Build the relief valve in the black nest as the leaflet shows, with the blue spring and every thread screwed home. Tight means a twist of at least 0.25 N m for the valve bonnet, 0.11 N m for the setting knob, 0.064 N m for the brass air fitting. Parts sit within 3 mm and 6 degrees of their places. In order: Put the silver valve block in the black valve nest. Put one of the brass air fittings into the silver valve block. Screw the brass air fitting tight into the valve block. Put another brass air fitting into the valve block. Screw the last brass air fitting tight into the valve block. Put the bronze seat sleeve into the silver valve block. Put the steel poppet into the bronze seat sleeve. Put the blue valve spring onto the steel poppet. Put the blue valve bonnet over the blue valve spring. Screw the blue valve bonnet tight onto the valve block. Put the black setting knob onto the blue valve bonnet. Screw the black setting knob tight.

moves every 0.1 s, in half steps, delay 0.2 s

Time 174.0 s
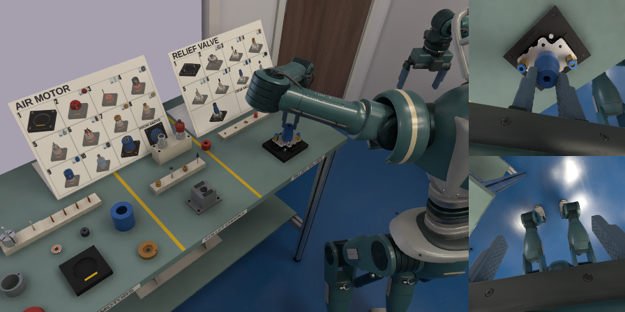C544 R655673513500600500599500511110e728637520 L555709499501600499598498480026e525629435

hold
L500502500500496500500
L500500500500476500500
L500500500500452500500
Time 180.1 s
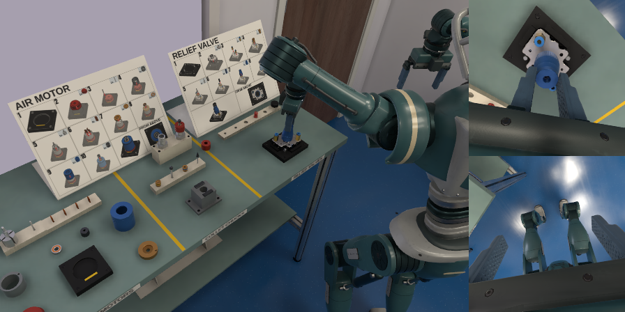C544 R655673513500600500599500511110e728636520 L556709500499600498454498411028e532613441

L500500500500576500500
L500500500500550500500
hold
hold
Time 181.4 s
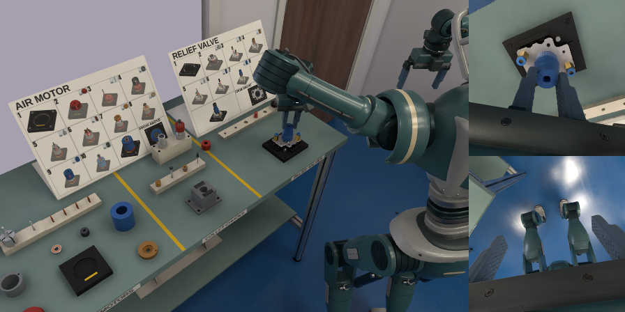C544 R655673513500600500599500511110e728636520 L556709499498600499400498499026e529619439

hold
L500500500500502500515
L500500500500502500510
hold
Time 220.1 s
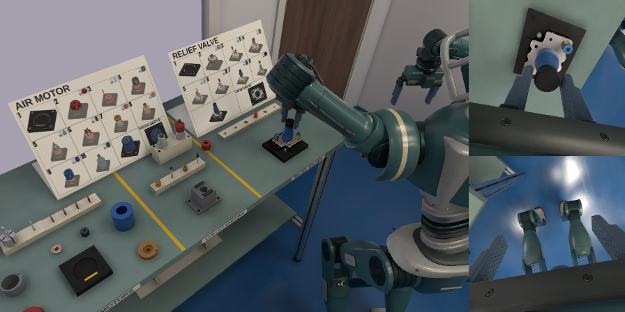C544 R655688513500600500599500511110e728651520 L556706499502600498580498440037e537618434

L500498500500500500500
L500500500
L500500500500500500495
hold
hold
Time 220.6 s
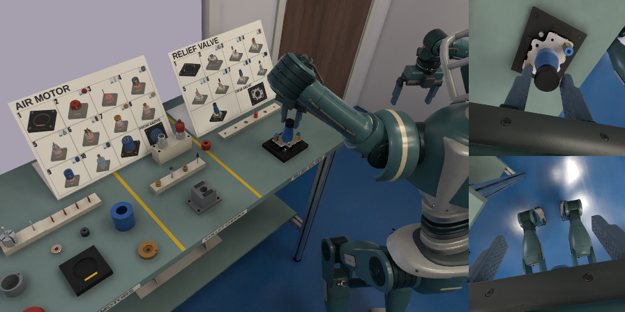C544 R655688513500600500599500511110e728651520 L556706499502600498581498442037e537619434

L500500500500500500495
hold
L500500500500500500495
hold
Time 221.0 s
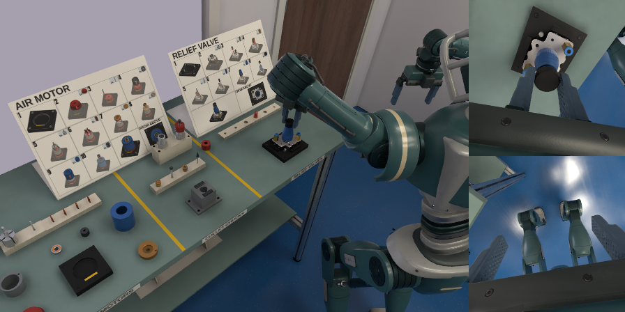C544 R655688513500600500599500511110e728652520 L556706499502600498581498442029e537619434

hold
L500500500500502500500
L500500500500516500500
L500500500500534500500
L500500500500554500500
L500500500500570500500
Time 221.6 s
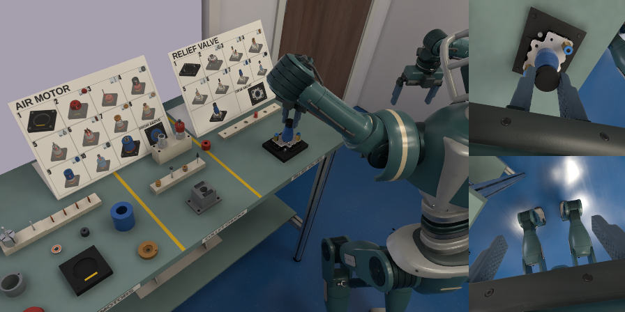C544 R655688513500600500599500511110e728652520 L556706499502600498573498432029e536620434

L500500500500576500500
L500500500500578500500
L500500500500578498500
L500500500500578498500
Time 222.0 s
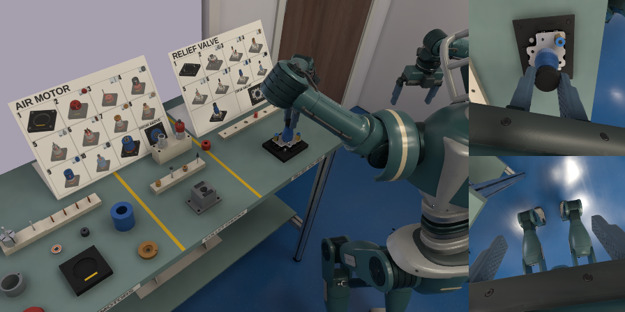C544 R655688513500600500599500511110e728652520 L556706499500600498528498404029e533625433

L500500500500578500500
L500500500500578500500
L500500500500580500500
L500500500500576500500
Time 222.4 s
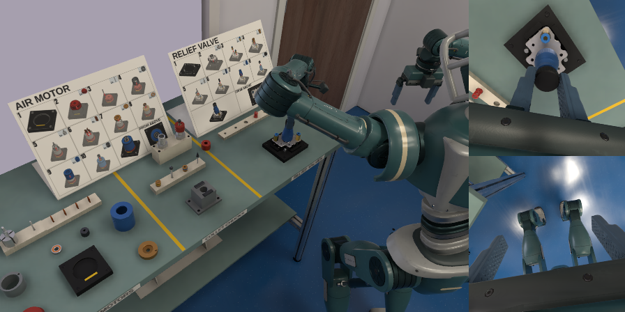C544 R655688513500600500599500511110e728652520 L556706499499600498470498405029e530630432

L500500498500564498500
L500500498500546498500
L500500498500526500500
hold
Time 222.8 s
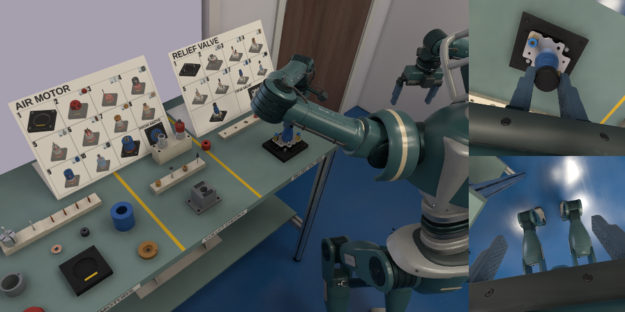C544 R655688513500600500599500511110e728652520 L556706499499600498431498427030e529634431

hold
L500500500498536500505
L500500500498572500500
L500500500500586500500
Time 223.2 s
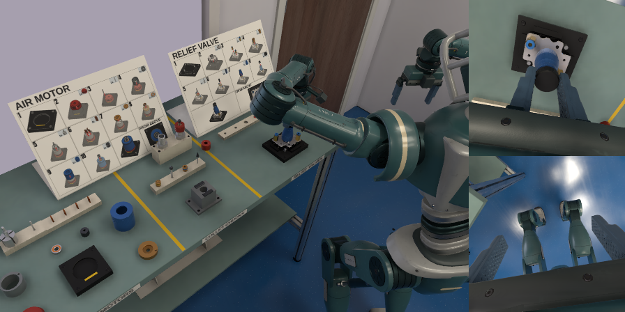C544 R655688513500600500599500511110e728652520 L556706499499600498422498437029e528634431

L500500500500582500505
L500500500500554500500
hold
L500500500500504500505
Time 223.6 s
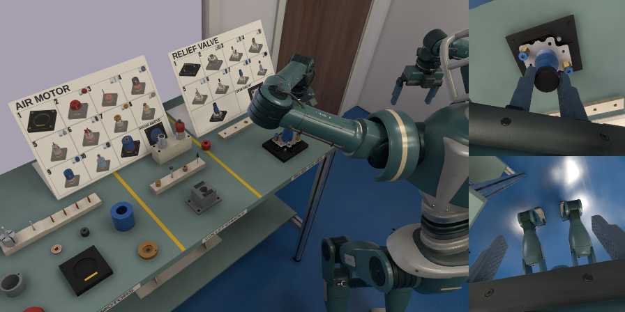C544 R655688513500600500599500511110e728652520 L556706499498600499401498486029e527637431

hold
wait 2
L500500500500502500515
L500500500500502500511
hold
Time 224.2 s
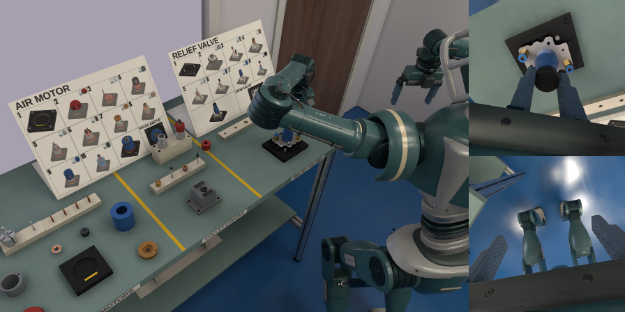C544 R655688513500600500599500511110e728652520 L556706499498600499401498487034e527638431

hold
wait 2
L500486500
L500470500500500500507
L500452500
